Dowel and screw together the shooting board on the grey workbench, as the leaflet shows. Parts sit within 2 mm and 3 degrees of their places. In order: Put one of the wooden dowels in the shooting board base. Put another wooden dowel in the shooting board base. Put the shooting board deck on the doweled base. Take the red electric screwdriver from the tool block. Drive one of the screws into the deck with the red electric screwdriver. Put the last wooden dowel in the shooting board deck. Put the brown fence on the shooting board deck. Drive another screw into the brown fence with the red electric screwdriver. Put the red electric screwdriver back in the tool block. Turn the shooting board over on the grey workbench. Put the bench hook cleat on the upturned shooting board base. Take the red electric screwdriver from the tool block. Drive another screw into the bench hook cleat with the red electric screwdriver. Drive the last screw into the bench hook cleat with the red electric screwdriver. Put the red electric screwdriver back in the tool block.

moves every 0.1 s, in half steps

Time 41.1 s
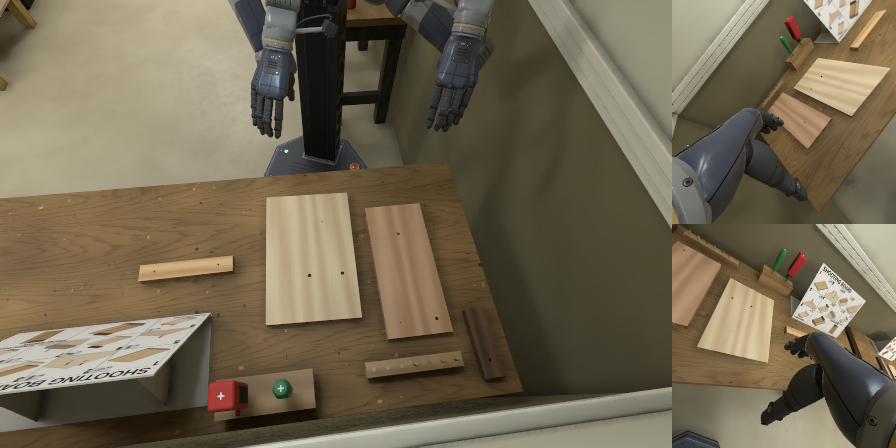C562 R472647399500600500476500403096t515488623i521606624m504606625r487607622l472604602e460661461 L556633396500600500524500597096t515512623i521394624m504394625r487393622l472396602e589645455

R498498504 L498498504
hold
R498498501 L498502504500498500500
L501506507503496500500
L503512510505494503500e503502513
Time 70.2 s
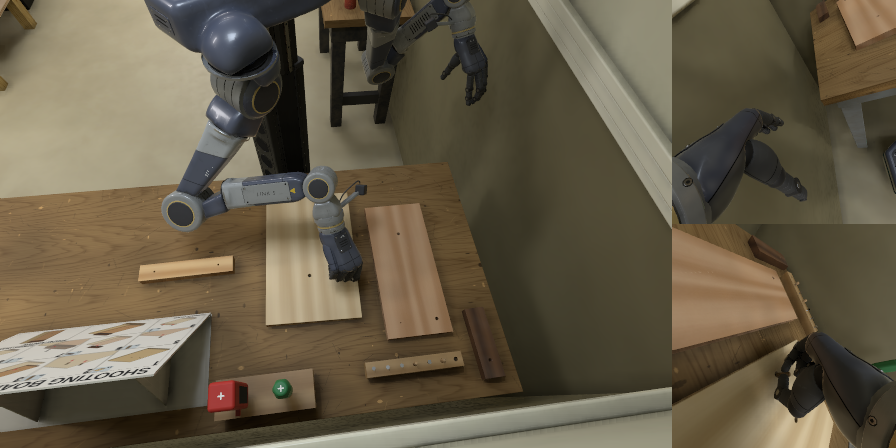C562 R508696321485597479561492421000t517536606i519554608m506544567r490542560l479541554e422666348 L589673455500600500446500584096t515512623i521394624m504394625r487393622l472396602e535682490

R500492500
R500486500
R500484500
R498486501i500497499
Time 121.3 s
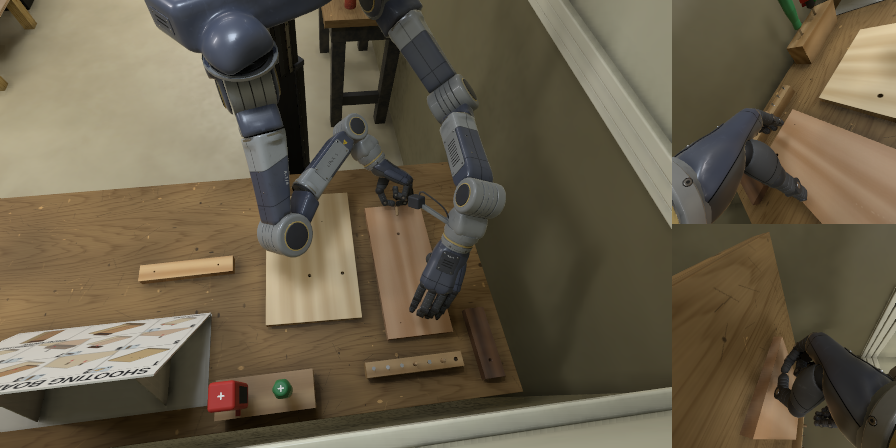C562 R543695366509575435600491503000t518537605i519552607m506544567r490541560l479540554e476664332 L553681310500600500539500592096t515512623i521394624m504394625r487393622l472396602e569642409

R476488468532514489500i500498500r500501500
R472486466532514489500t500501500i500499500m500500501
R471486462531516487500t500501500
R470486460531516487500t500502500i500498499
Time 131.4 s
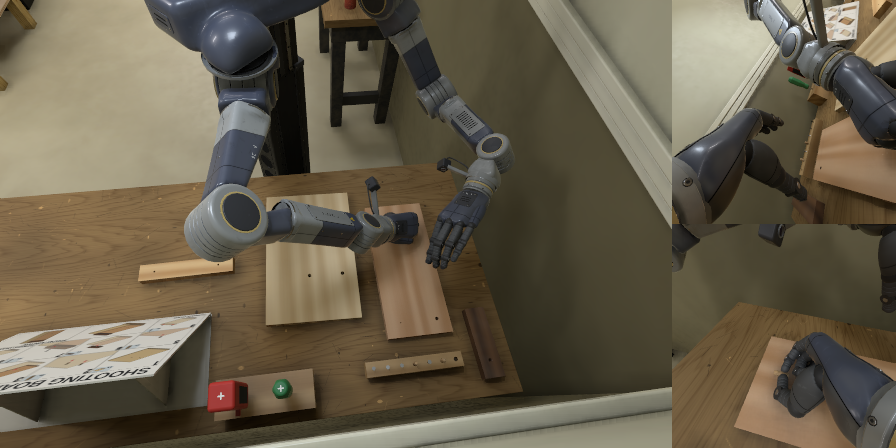C562 R544699361497586551600500505000t518535606i519553608m507543572r490540564l479539557e463608309 L563668324495572431571551548096t515512623i521394624m504394625r487393622l472396602e571668441

R500496503m500500497r500500497l500500498
R500494503i500497499m500500497l500500498
R500488503t500502499i500498499m500500497r500501497l500501498
R498484504
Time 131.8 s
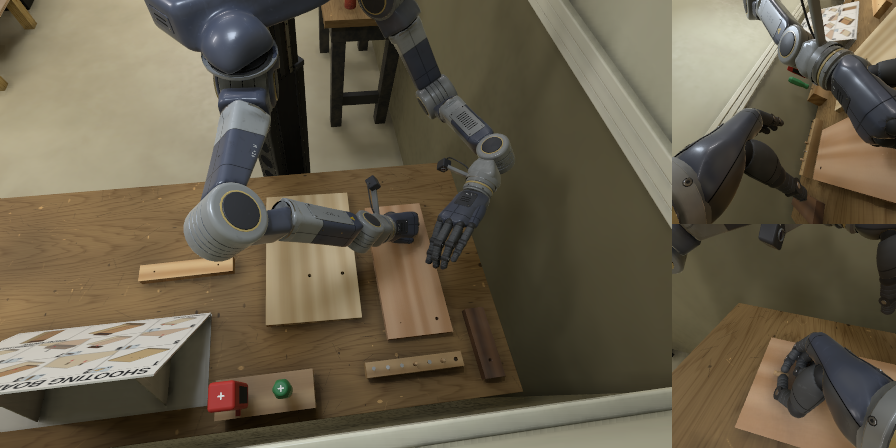C562 R544698361497586551600500505000t518535606i519553608m507543569r490540561l479539555e463607309 L563668324495572431571551548096t515512623i521394624m504394625r487393622l472396602e571668441

Rr500501499
R498496501
hold
hold
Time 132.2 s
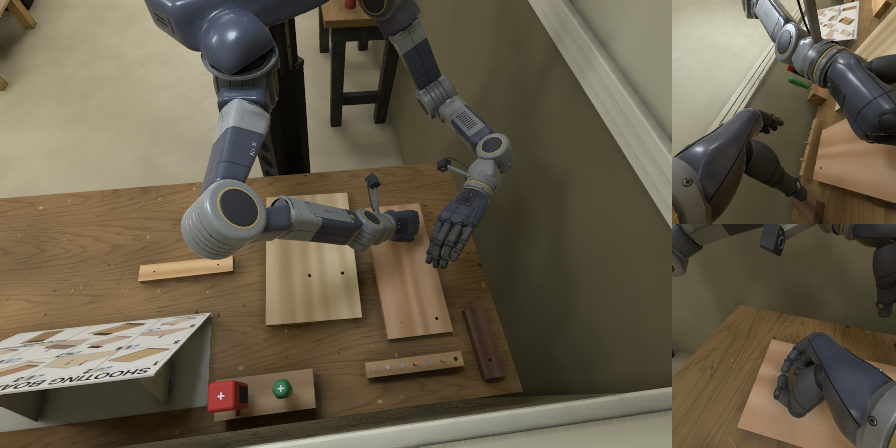C562 R544697361497586551600500505000t518535606i519553608m507543567r490541560l479540554e463606309 L563668324495572431571551548096t515512623i521394624m504394625r487393622l472396602e571668441

hold
R500498503e511492501
Re520480502
Re521480503
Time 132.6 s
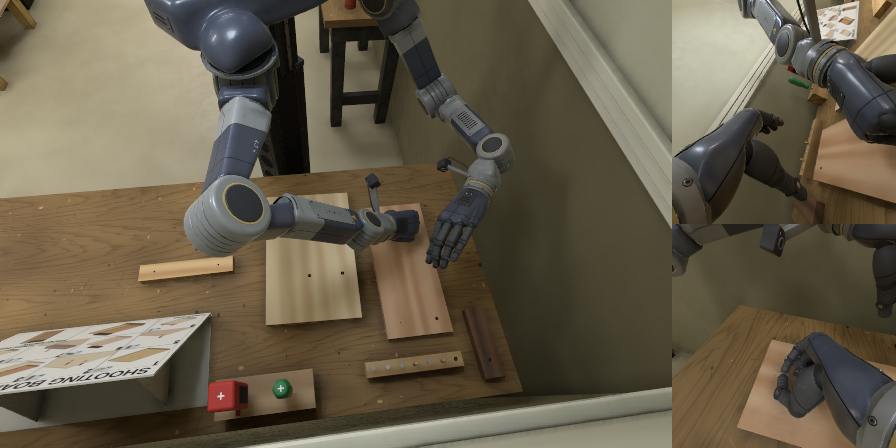C562 R544697361497586551600500505000t518535606i519553608m507543567r490541560l479540554e465604309 L563668324495572431571551548096t515512623i521394624m504394625r487393622l472396602e571667441

Re521482503
Re522482505
Re522480505
Re524482506
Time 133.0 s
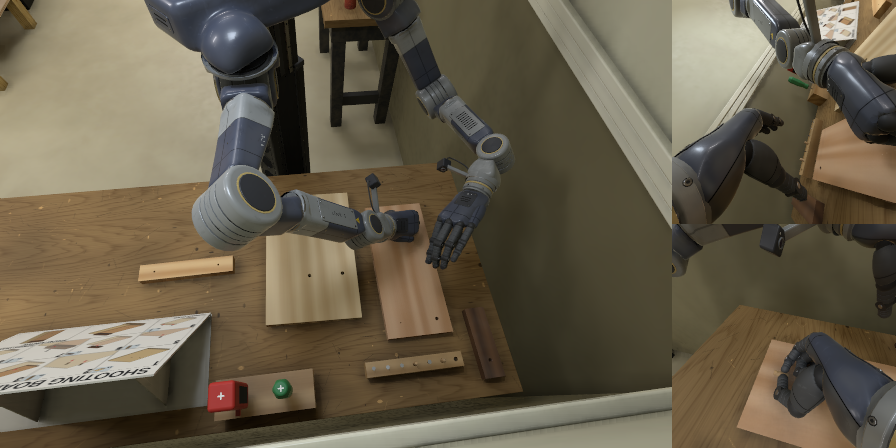C562 R544697361497586551600500505000t518535606i519553608m507543567r490541560l479540554e469600310 L563668324495572431571551548096t515512623i521394624m504394625r487393622l472396602e571668441

Re524480506
R500500503e526482507
Re528480508
Re529480510
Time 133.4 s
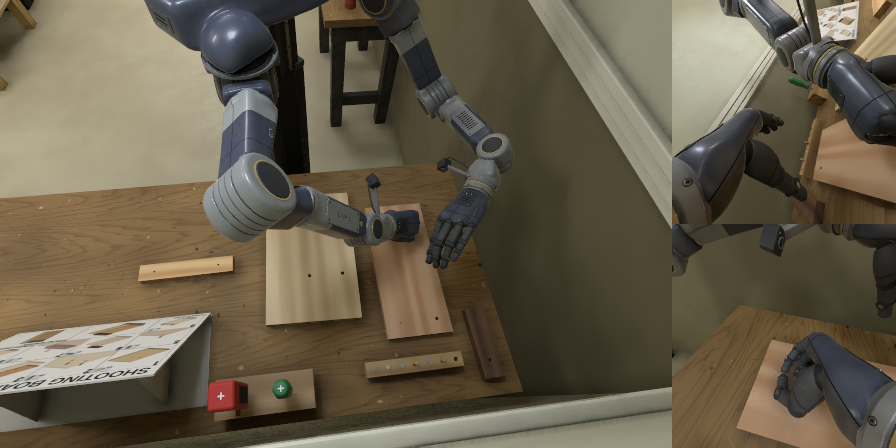C562 R544697361497586551600500505000t518535606i519553608m507543567r490541560l479540554e474595311 L563668324495572431571551548096t515512623i521394624m504394625r487393622l472396602e571668441

Re531478513
R497498500499502498500e522480511
R492496496494510499500
R484494490490518500500
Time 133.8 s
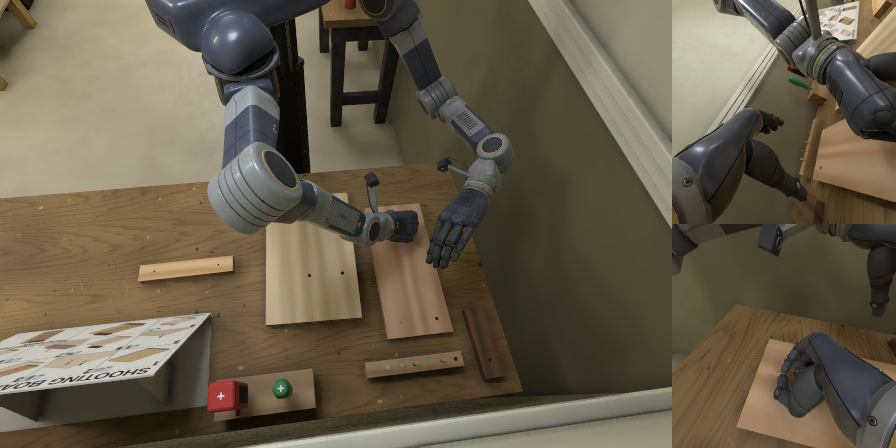C562 R543697360500587549600500500000t518535606i519553608m507543567r490541560l479540554e476592313 L563668324495572431571552548096t515512623i521394624m504394625r487393622l472396602e571668441

R476494484487524500500
R472492479486528501500
R472492479484532503500
R474494478483532504500
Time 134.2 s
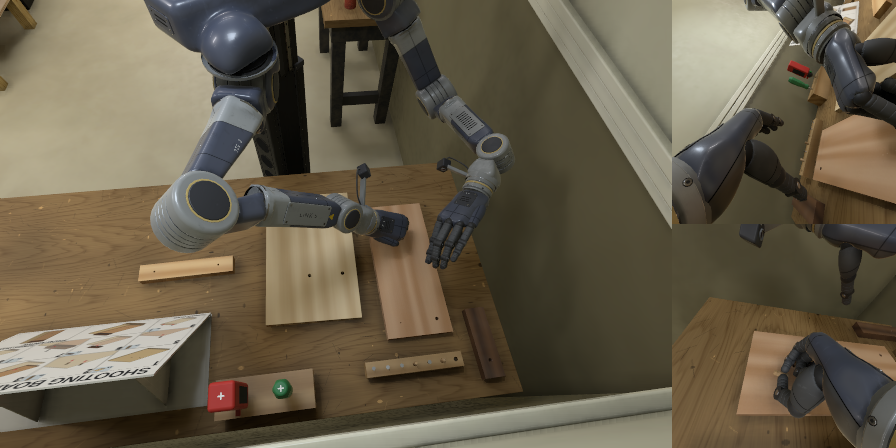C562 R538695354508592538598500478000t518535606i519553608m507543567r490541560l479540554e454602309 L563668324495572431571551548096t515512623i521394624m504394625r487393622l472396602e571668441

R474494478483530504500 L500500503
R474496478481528505500
R475496479479524507500t500503499i500497498r500500501
R477496478478520511500r500501500
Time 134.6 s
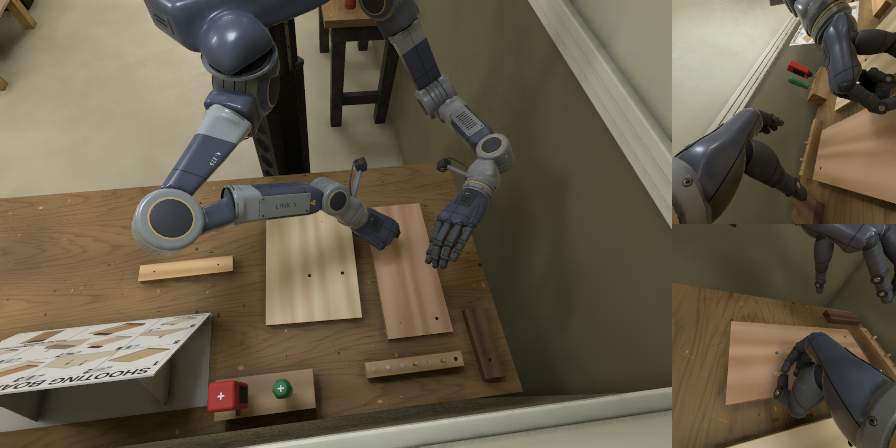C562 R532695348510597522591500459000t518535606i519553608m507543567r490541560l479540554e439616312 L563668324495572431571551548096t515512623i521394624m504394625r487393622l472396602e571668441

R477496478475512513500 L497500500
R477496478470506514500 L492502496
R477496478469502516500t500502500i500498499 L486506493
R477496478470500517500 L481510490
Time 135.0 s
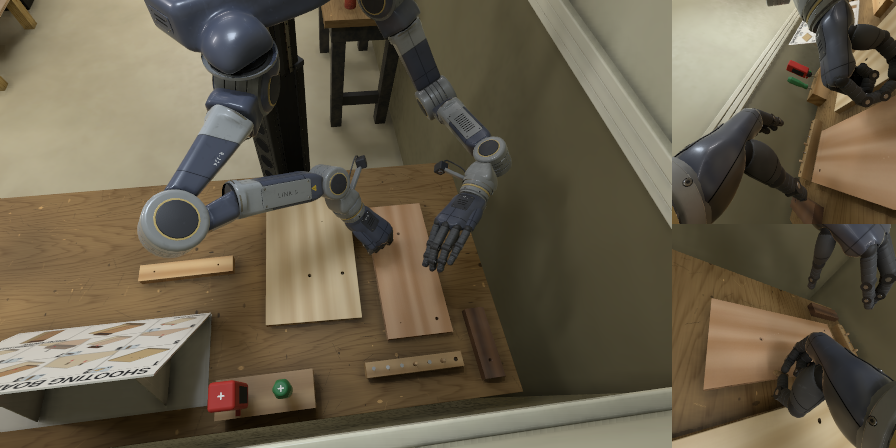C562 R526694341500600500589500455000t518536606i519553608m507543567r490542560l479540554e441616311 L561669322495572431571551548096t515512623i521394624m504394625r487393622l472396602e571668440

R475498476470498517500t500502499 L477514485
R475498476467496517500 L475516482
R475498476467496517500e532500494 L469516479
R478498477467498517500e536504493 L468516477
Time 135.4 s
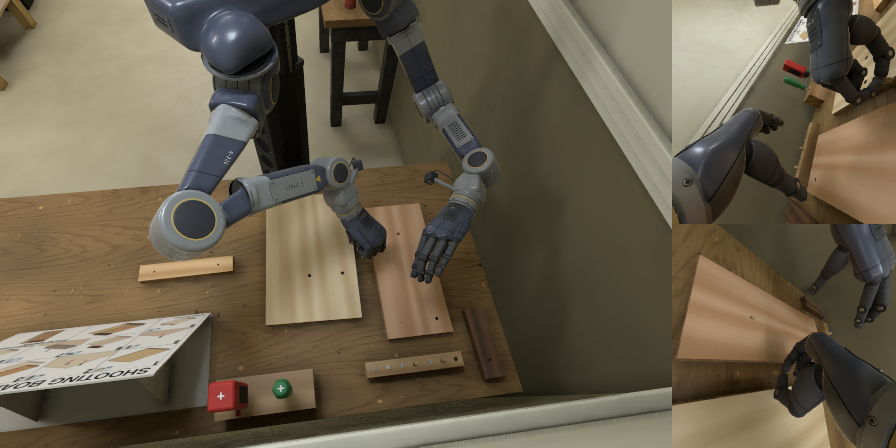C562 R521693334488596476590500457000t518536606i519553608m507543567r490542560l479540554e447614310 L555673317495572431571551548096t515512623i521394624m504394625r487393622l472396602e569668437

R477500478467498517500e546504496 L468518477
R477502478466498515500e547502495 L468520477
R478502477466498515500 L470520476
R478502477467496517500 L470520476
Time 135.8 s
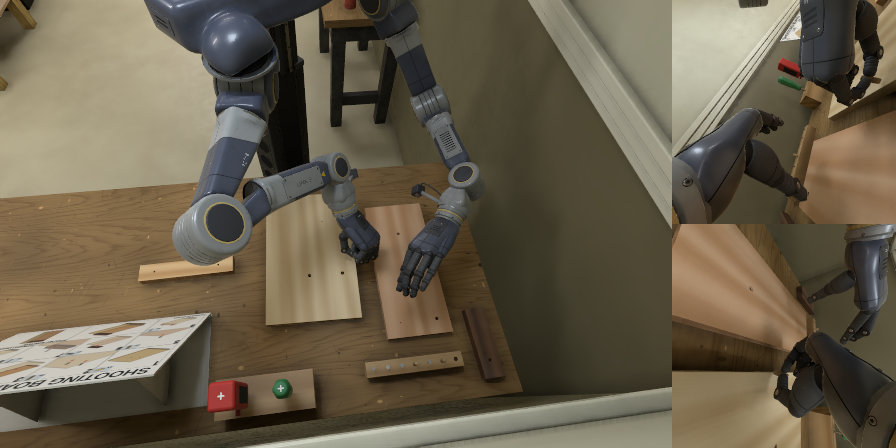C562 R515693328479585452591500459000t518536606i519553608m507543567r490542560l479540554e457614309 L548678311495572431571551548096t515512623i521394624m504394625r487393622l472396602e566668433

R478504477467496517500 L472518479
R477506478467498514500 L475516482
R478506479469498513500 L479512487
R480504483472498513500 L484510490
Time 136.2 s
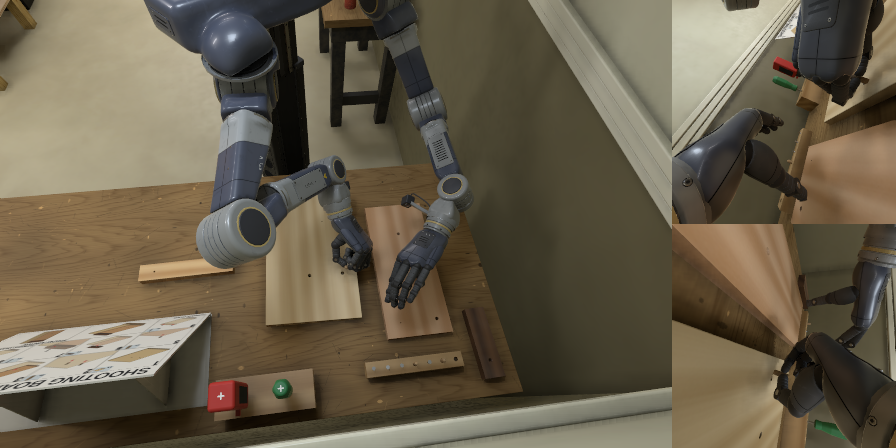C562 R510694322472569433592499461000t518536606i519553608m507543567r490542560l479540554e465617309 L543681307495572431571551548096t515512623i521394624m504394625r487393622l472396602e564668429

R485504489478500511500 L489506493
R492502494487500506500e524506504 L492502496
R496500498
R498498501498500501500
